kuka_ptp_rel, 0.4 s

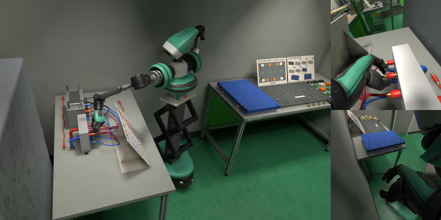R joints -13 139 30 137 -50 101 50, 250 -291 1140, 26 -42 -87, -94 -30 -13, 29, tips 15 25 124, 24 69 125, 6 68 125, -10 40 66, -21 39 59. L joints 49 118 -82 93 -111 75 -19, 115 771 981, 15 38 -91, 96 -27 4, 21, tips 14 -29 125, 24 -64 125, 5 -65 125, -10 -43 56, -22 -42 51. Torso joints 321. Base. Camera -1098 1496 2093, 52 -65 -56, -74 -66 8

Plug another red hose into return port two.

R: PTP_REL {A1 -0.01, A2 -0.05, A3 -0.06, A4 0.00, A5 -0.07, A6 0.00, A7 -0.03}
R: GRIP(28.5)
L: PTP_REL {A1 3.01, A2 0.34, A3 -1.73, A4 1.25, A5 2.12, A6 2.15, A7 11.91}
L: GRIP(23.4)
L: SET_thumb({thumb_x 0.9, thumb_y 0.4, thumb_z -1.0})
L: SET_middle({middle_x 1.0, middle_y 1.4, middle_z -0.2})
L: SET_ring({ring_x 0.3, ring_y 1.8, ring_z 6.0})
L: SET_little({little_x 0.6, little_y 2.0, little_z 5.0})
